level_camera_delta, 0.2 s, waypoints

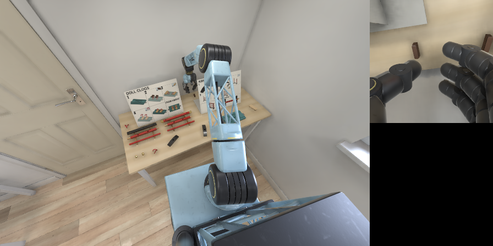R 55 791 967, 10 99 8, -99 11 -13, 25, tips 0 -26 176, 30 23 178, 0 23 178, -30 23 178. Base. Camera 907, 0 81 59, 100 0 0

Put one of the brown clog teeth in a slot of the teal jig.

R520540520498486503501t500500500i500500500m500500500r500500500
